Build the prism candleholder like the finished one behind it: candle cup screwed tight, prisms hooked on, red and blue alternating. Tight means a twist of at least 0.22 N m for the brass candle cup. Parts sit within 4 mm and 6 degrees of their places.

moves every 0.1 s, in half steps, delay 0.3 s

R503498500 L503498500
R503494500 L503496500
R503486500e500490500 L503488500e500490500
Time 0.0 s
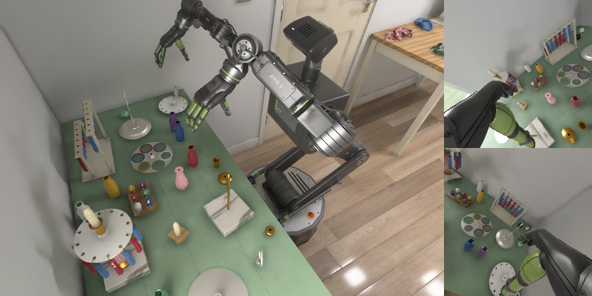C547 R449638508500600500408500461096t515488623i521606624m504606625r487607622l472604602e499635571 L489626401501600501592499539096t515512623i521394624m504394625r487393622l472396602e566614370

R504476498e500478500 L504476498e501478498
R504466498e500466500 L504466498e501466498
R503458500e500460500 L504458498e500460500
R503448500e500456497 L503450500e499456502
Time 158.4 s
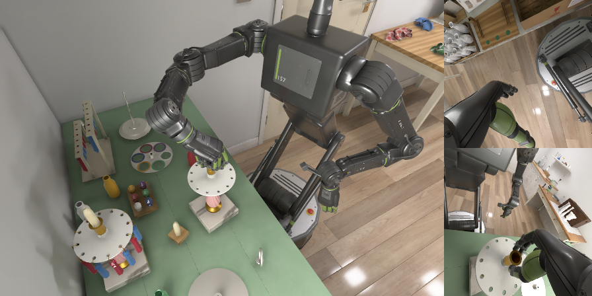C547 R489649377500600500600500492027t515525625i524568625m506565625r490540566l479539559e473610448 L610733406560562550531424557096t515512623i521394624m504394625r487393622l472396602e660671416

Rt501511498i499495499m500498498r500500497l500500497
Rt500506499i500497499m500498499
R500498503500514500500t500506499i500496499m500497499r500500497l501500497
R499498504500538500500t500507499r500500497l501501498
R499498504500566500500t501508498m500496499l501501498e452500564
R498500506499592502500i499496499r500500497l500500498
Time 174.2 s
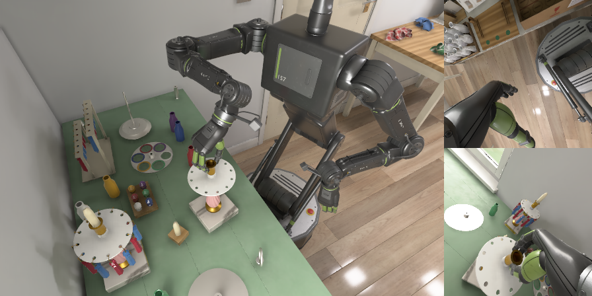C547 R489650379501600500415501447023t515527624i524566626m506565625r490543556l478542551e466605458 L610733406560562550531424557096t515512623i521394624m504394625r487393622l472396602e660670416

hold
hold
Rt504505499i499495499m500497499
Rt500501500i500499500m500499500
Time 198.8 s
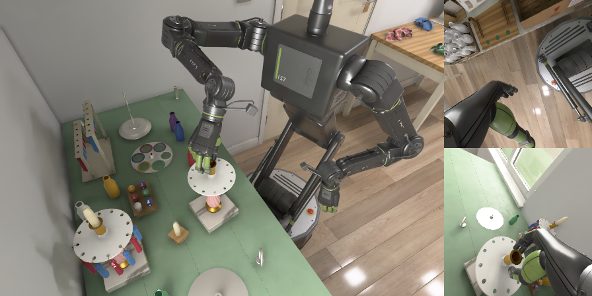C547 R489650379499600500465500406035t515522624i524572625m506572625r490540566l479539559e463592467 L610733406560562550531424557096t515512623i521394624m504394625r487393622l472396602e660670416

hold
hold
hold
hold
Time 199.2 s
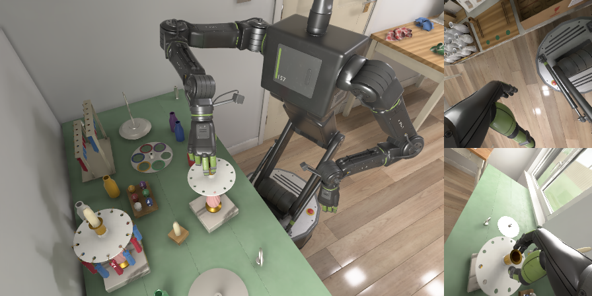C547 R489650379500600500505500400035t515522624i524572625m506572625r491540566l479539559e459597473 L610733406560562550531424557096t515512623i521394624m504394625r487393622l472396602e660670416

R500500503
hold
R500500503
hold
hold
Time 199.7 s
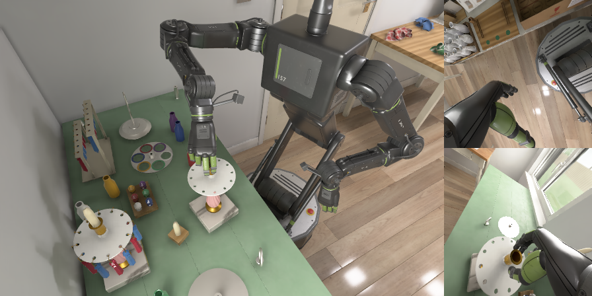C547 R489650379500600500504500400035t515522624i524572625m506572625r491540566l479539559e459597473 L610733406560562550531424557096t515512623i521394624m504394625r487393622l472396602e660670416

Rt500501500i500499500m500499500
Rt500504500i500496500m500495500
Ri500496500
Rt500504500i500496500m501495500
Rt500504500i500501500m501495500
Rm500495500
Rt500499500i500499500m500499500
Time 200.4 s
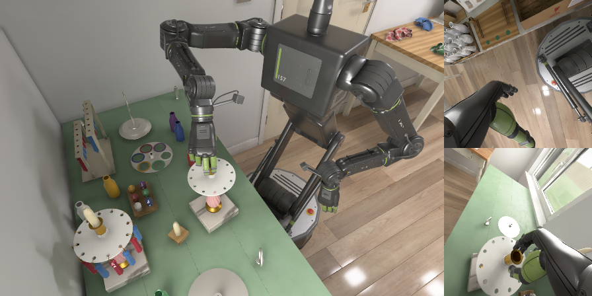C547 R489650379500600500504500400029t515525624i524570625m506568625r491540566l479539559e459597473 L610733406560562550531424557096t515512623i521394624m504394625r487393622l472396602e660670416

Rt501511497i499492499m499494497r500500499l500501499
Rt502521493i499487497m499489495r500500497l501501498
Rl501501497
Rt502520494m500489496r500500497
R500496503500508500500i498489497r500500497l500500498e502490501
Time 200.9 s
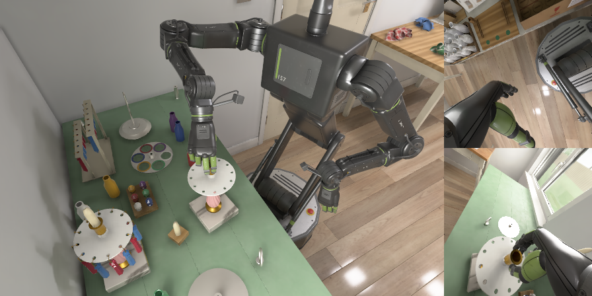C547 R489650379500600500504500400025t515527624i524569626m506566626r490540566l479539559e459597473 L610733406560562550531424557096t515512623i521394624m504394625r487393622l472396602e660670416

R500496503500522500500l500500498e505482496
R502496501500530500500r499500497l500500498
R500496503499532502500
R500496503499532502500t505523492i498489497m499487495r500500497l500501498
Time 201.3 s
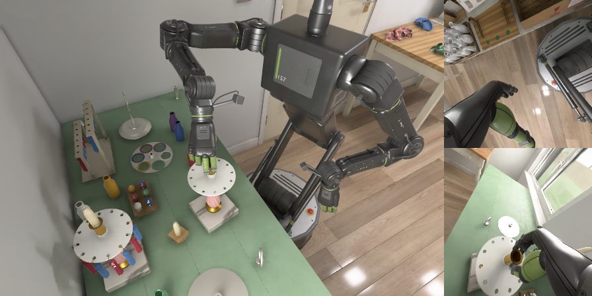C547 R489650379500600500502500400022t515529624i524568625m506565625r491540562l479540556e459597473 L610733406560562550531424557096t515512623i521394624m504394625r487393622l472396602e660670416

R500496503500532500500t507526491i498487496m499486494r500501497l500501498
R500496503500532500500t508528489i498486496m499486494l500501498
R500496503499534502500l500501498
R502496501499526502500i497485495r500501499
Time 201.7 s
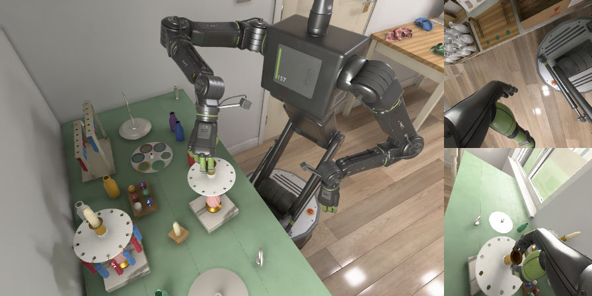C547 R489650379500600500479500402021t512529624i524567625m506564625r490540559l479540554e461594471 L610733406560562550531424557096t515512623i521394624m504394625r487393622l472396602e660670416

Rt509527489
hold
Rt511527489r499502499
hold
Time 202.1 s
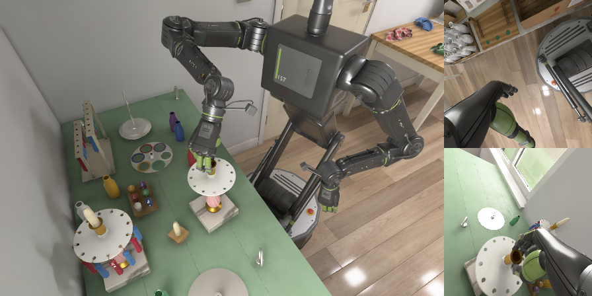C547 R489650379500600500458500409019t511530623i525567625m505563625r490541557l478542551e462592468 L610733406560562550531424557096t515512623i521394624m504394625r487393622l472396602e660670416

R500494500500508500500
R500494500500520500500e509488487
R502494501500526500500
R502494501500528500500
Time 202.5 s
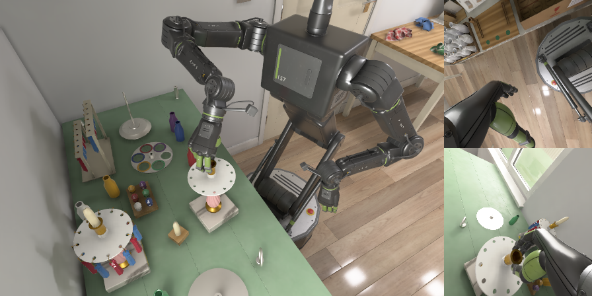C547 R489650379500600500458500409020t511530623i525566625m505563625r490543556l478542551e462592468 L610733406560562550531424557096t515512623i521394624m504394625r487393622l472396602e660670416

R500494500500522500500t511528489i497484495m500488495
hold
R500494500499504502500
hold
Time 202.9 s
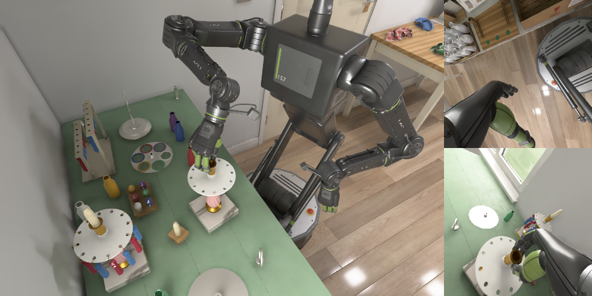C547 R489650379500600500443500418020t512530623i525566625m505563625r489543556l478542551e464591465 L610733406560562550531424557096t515512623i521394624m504394625r487393622l472396602e660670416

Rt512527490i497485495m500489495
Rt506513496i498493498m500495498
Rt500499500i500501500m500501500
Rt500498500i500502500m500502500
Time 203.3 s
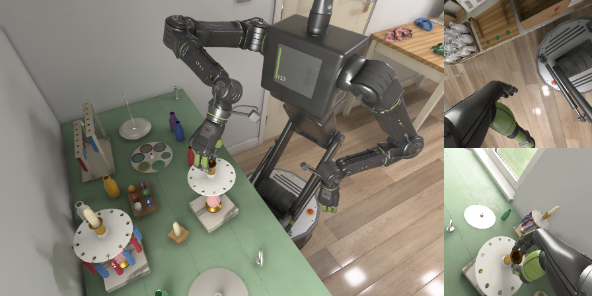C547 R489650379500600500440500420020t512530623i525566625m505562625r489543556l478542551e465591464 L610733406560562550531424557096t515512623i521394624m504394625r487393622l472396602e660670416

Rt500496500i500504500m500504500
Rt502489500i500512500m500513500r500498502l500499502
Rt504488500i499510500m501513500r500499504l500499503
Ri499506500r500498507l501497504
Rt502497500l501499505
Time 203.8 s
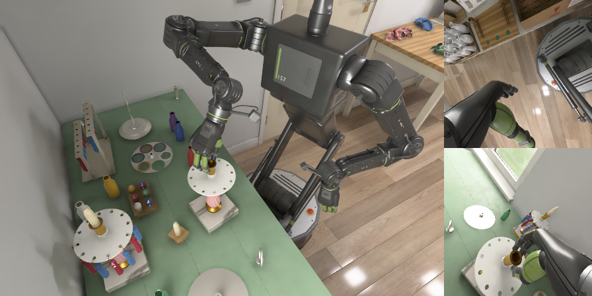C547 R489650379500600500439500420027t511525624i525569625m505566625r489543556l478542551e465590464 L610733406560562550531424557096t515512623i521394624m504394625r487393622l472396602e660670416

Ri499499500r500500504
Rt501501501r500500502l500500503
Rr500500502
Rl500500502
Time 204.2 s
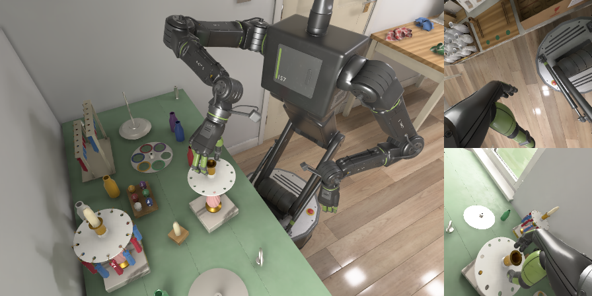C547 R489650378500600500439500420048t514515624i524578625m506578625r490541562l478539556e465590463 L610733406560562550531424557096t515512623i521394624m504394625r487393622l472396602e660670416

Rt500501500r500500502
Rl501500501
Rt500501500i500499500m500499500r500499501
R500498503t500505500i500496500m500495500
R503498502i500496500
Rt500505500i500495500m500495500
Rt500504500i500496500m500495500
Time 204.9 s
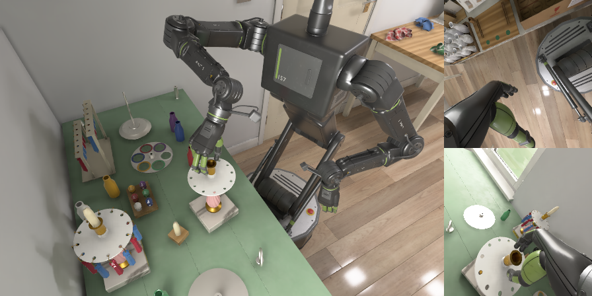C547 R489650379500600500439500420046t515516624i524577625m506578625r490541566l479539559e465590463 L610733406560562550531424557096t515512623i521394624m504394625r487393622l472396602e660670416

R500498503500510500500t500504500i500496500
R500498503500524500500t500504500i500496500m501495500
R500498503500534500500t500504500i500496500m501495500
R500498503500538500500t500505500i500496500m500495500e521488473
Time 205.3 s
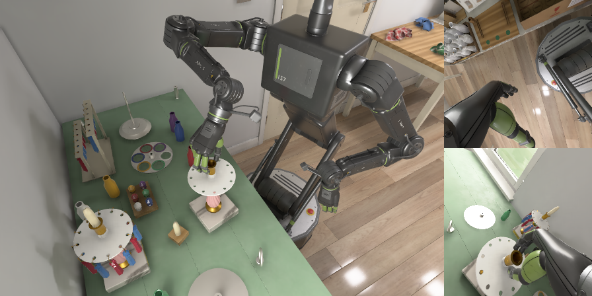C547 R490650379500600500439500420035t515522624i524571625m506571625r490540566l479539559e465590463 L610733406560562550531424557096t515512623i521394624m504394625r487393622l472396602e660670416

R500498503499538502500t500505500i500501500m500495500
R500498503499536502500t501508498i499496499m499496498
R502498504500526500500t503522493i498490497m499490496r500500497l500500498
R500498503500512500500t505533486i498484495m499484492
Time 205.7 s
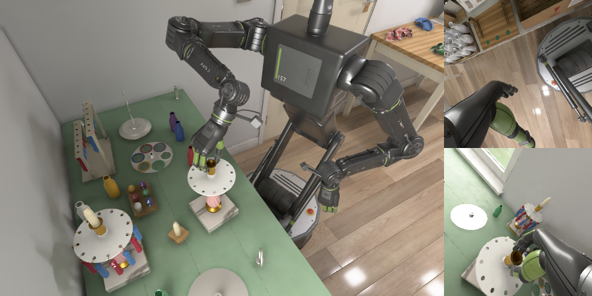C547 R490650379500600500423500436026t515526625i524568625m507567626r490540566l479539559e468589459 L610733406560562550531424557096t515512623i521394624m504394625r487393622l472396602e660670416

Rt506535484i498482494m499482492r500500497l501500497
Rt507534485i498482494r500500497
Rt507535485i497481494l501501498
R499494502500510500500i497480494r500500497l501501498
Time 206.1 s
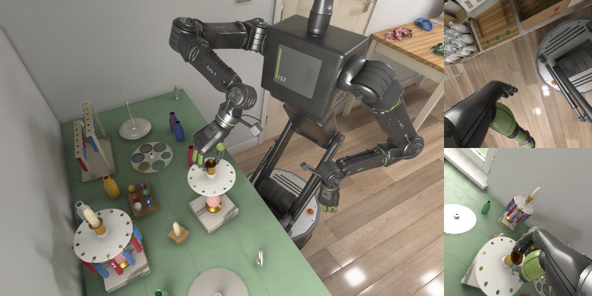C547 R490650379500600500412500452022t513529624i523567625m506565625r490540564l478539558e471589455 L610733406560562550531424557096t515512623i521394624m504394625r487393622l472396602e660670416

R500494500500524500500r500500497l500500498
R500494500500524500500t508535484l500500498
R500494503r500501497l500500498
hold
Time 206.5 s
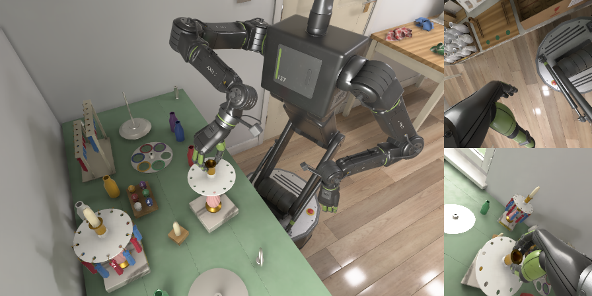C547 R490650379500600500411500455020t513530624i524567625m504563624r490540561l479540555e472589454 L610733406560562550531424557096t515512623i521394624m504394625r487393622l472396602e660670416

Rt511535484i496481493m501484492l500501498
R500494503500502500500
Rt511535484r500501499
R500494503500504500500
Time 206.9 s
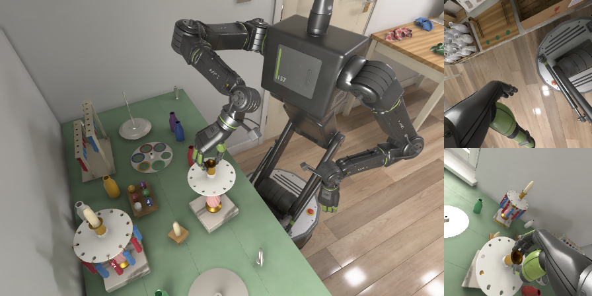C547 R490650379500600500407500464020t511530624i525566625m504564625r490541558l479540553e474589452 L610733406560562550531424557096t515512623i521394624m504394625r487393622l472396602e660670416

R500494503500518500500
R500494503500528500500t512535484r500501499l500501499
R502494501500520500500
hold
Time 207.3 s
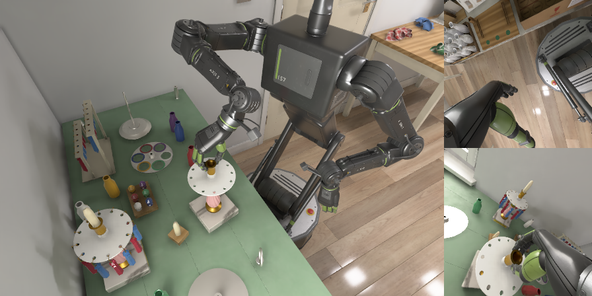C547 R490650379500600500406500467020t511529624i524566625m506564625r490542557l478541551e474589452 L610733406560562550531424557096t515512623i521394624m504394625r487393622l472396602e660670416

R500494503
Rt514536484r499501500
R500494503499504502500
R500494503499518502500
R502494501500528500500e520498480
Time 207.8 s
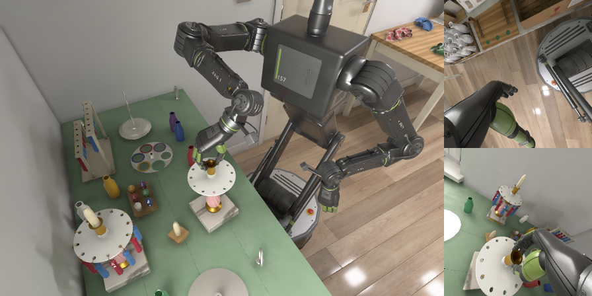C547 R490650379500600500403500478020t511529624i524566625m506564625r490542556l478542550e476590449 L610733406560562550531424557096t515512623i521394624m504394625r487393622l472396602e660670416

R502494501500522500500
Rt515536483i496480492
hold
hold
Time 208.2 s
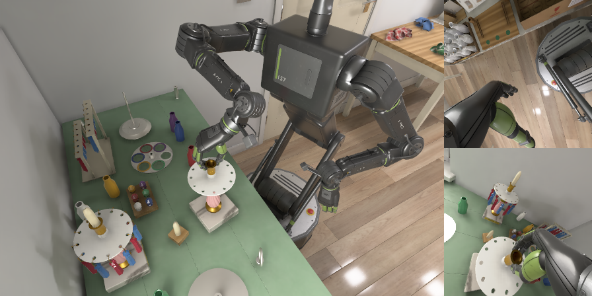C547 R490650379500600500401500488021t512529624i524566625m506564625r489543556l478542550e478590447 L610733406560562550531424557096t515512623i521394624m504394625r487393622l472396602e660670416

R500494503500516500500
R500494503500530500500
R502494501500524500500
hold
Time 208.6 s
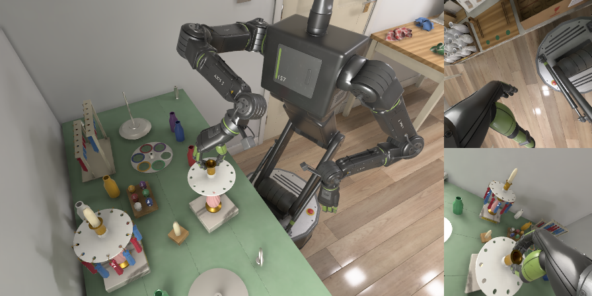C547 R490650379500600500400500491021t512529624i523566625m506564625r489543556l478542550e478590446 L610733406560562550531424557096t515512623i521394624m504394625r487393622l472396602e660670416

hold
Rt516536483
R500494503499506502500
R500494503499520502500
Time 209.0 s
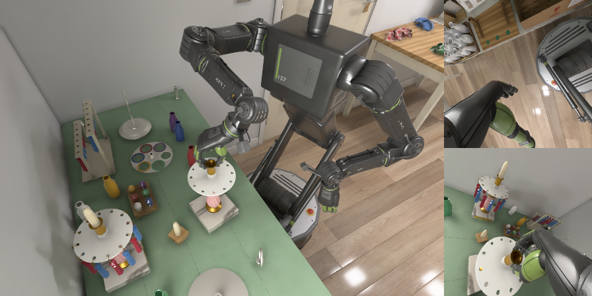C547 R490650379500600501400500505021t512529624i523566625m506564625r489543556l478542550e480591444 L610733406560562550531424557096t515512623i521394624m504394625r487393622l472396602e660670416

R502494501500528500500
R502494501500520500500
Rt517536482i497479492
hold
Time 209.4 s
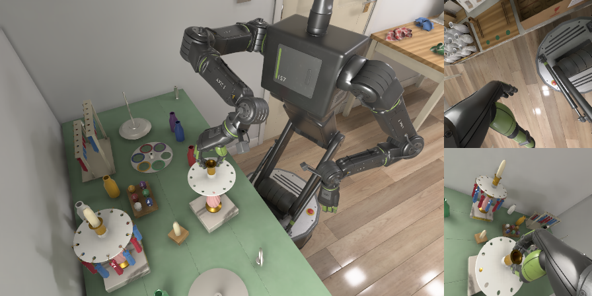C547 R490650379500600500401500511021t512529624i523567625m506564625r489543556l478542550e481591443 L610733406560562550531424557096t515512623i521394624m504394625r487393622l472396602e660670416

hold
Rt513525491i498486496m499489496
Rt503506499i499497499m500497499
Rt500498500i500502500m500501500
R499494502t500496500i499503500m500503500
Rt502492500i499506500m500506500r500500501l500500501
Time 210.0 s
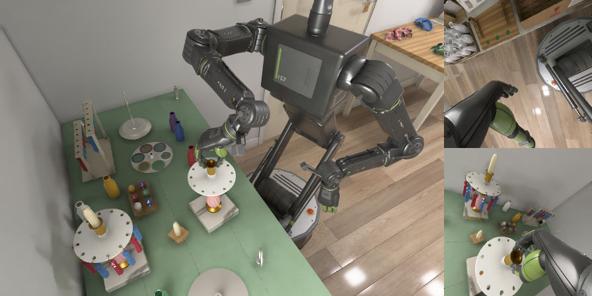C547 R490651379500600500402500519021t512529624i524567625m506564625r489543556l478542550e483592441 L610733406560562550531424557096t515512623i521394624m504394625r487393622l472396602e660670416

Rt503492500i500507500m500507500r500498503l500498504
Rt503495500i500504500r500499503l501497504
Rt502499500i500499500m500502500r500498506l501499504
R499500504500494500500r500499504l501500502
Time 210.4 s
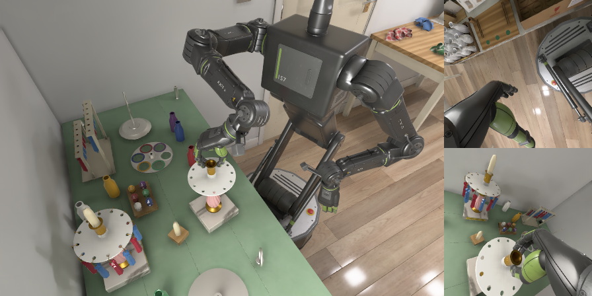C547 R490650379500600500402500520029t512525624i523571625m506568625r489543556l478542551e483592441 L610733406560562550531424557096t515512623i521394624m504394625r487393622l472396602e660670416

R499500504500474500500r500500502l501500502e491478516
R498498503500450500500r500500502l500500502
R498498503501422498500
R498500503500404497500t501501500r500500502l500500502
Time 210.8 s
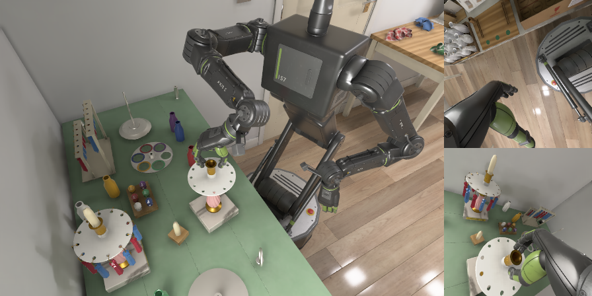C547 R490650379500600500402500518038t514520624i523573625m506573625r490541562l478540555e483592442 L610733406560562550531424557096t515512623i521394624m504394625r487393622l472396602e660670416

R498498503500396497500r500500502
R499498502501396498500l501500502
R500500500501396498500
R500500500500398497500r500499501e457522567
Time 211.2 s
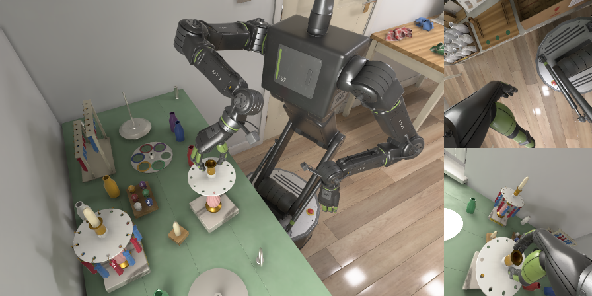C547 R490650379500600500406500465037t515521624i523572625m506573625r490541564l478540557e474588452 L610733406560562550531424557096t515512623i521394624m504394625r487393622l472396602e660671416

R499498502500406497500l500499501
R499500502500414497500
R500500500500418497500
R500498500498420499500
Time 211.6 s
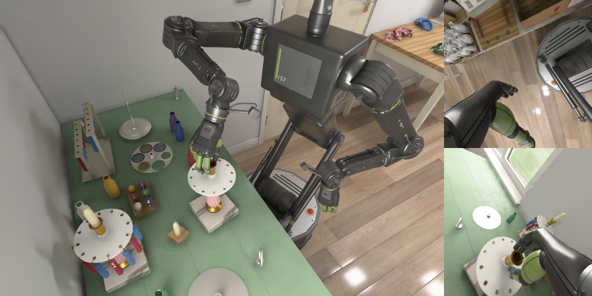C547 R490650378500600501459500409036t515521624i523572625m506573625r490541566l479540559e463592467 L610733406560562550531424557096t515512623i521394624m504394625r487393622l472396602e660670416

R500498500498422499500
R502498501500432500500
R502498501500444500500
R502498501500466500500e505514486
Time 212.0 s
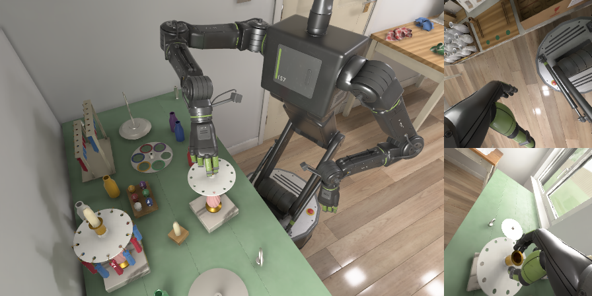C547 R490650378500600500520500402036t515521624i523572625m506573625r490540566l478539560e459599473 L610733406560562550531424557096t515512623i521394624m504394625r487393622l472396602e660670416

hold
hold
hold
Rt500504500i500495500m500495500
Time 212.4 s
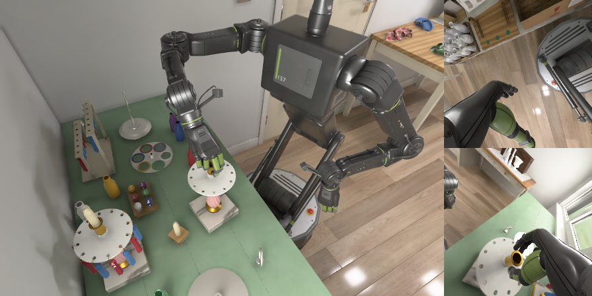C547 R490650378500600500557500418036t515521624i523572625m506573625r490540566l478539560e460605469 L610733406560562550531424557096t515512623i521394624m504394625r487393622l472396602e660670416

hold
Ri500495500m500495500
R500498503t500498500i500495500m500495500
Ri500495500m500495500
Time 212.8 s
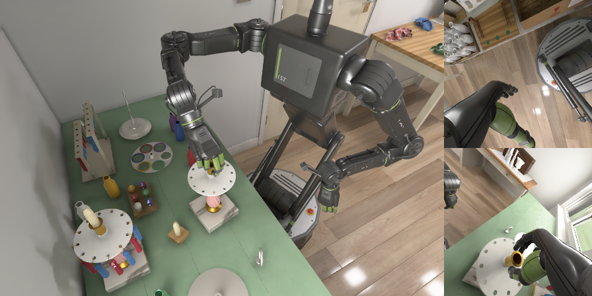C547 R490650378500600500557500418032t515523624i523570625m506570625r490540566l478539560e460605469 L610733406560562550531424557096t515512623i521394624m504394625r487393622l472396602e660670416

Ri500497500m500495500
Rt500507499i500496499m500497499l501500499
Rt502522495i499490497m500491496r500501498l501501498
Rt503534488i498484494m499485492r500500497l501500497
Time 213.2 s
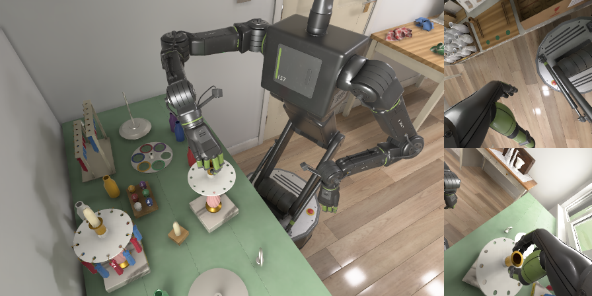C547 R490650378500600500557500418028t515522624i524565626m506565626r490540566l478539560e460605469 L610733406560562550531424557096t515512623i521394624m504394625r487393622l472396602e660670416

Rt504536486i497482493m499483491l501500497
Rt504536485i497480492m499481491r500500497l501500497
Rt504535486i497481493r500500497
Rt503535486l500500498
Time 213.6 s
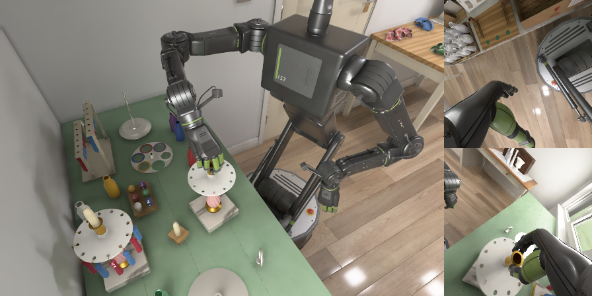C547 R490650378500600500557500418023t515526624i524564625m506564625r490540564l479539558e460605469 L610733406560562550531424557096t515512623i521394624m504394625r487393622l472396602e660670416

Rt503532488i497483494m501483493r500500497l500500498
Rt502525492i497487496m501487495l500500498
R499496502500502500500r500501497l500501498
R498496503500516500500l500501498
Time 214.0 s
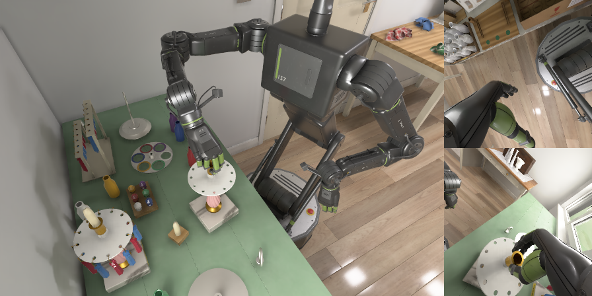C547 R490650378500600500557500418022t516526624i524563625m505564625r490540561l479539555e460605469 L610733406560562550531424557096t515512623i521394624m504394625r487393622l472396602e660670416

R495498504500530500500r500501498
R495498504499536502500t502527491i498485495m499485494r500501498l500501499
R495496504499536502500t504531489i498483494m499483492l500501499e498472513
R493498503500524500500t506534487i497482493m499481491r500501499
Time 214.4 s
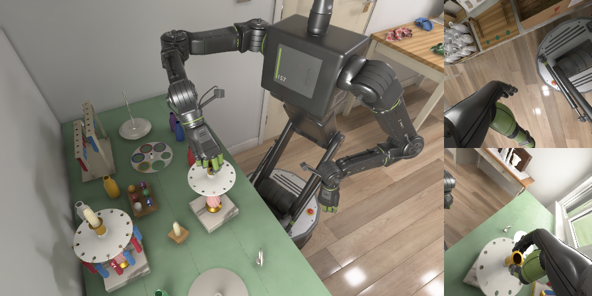C547 R490650378500600500550500414023t515526624i523564626m506564626r490541558l478540552e460605470 L610733406560562550531424557096t515512623i521394624m504394625r487393622l472396602e660670416

Rt508535486m499480490r500502499l500501499
Rt509535486i496482493
hold
R493496503499504502500
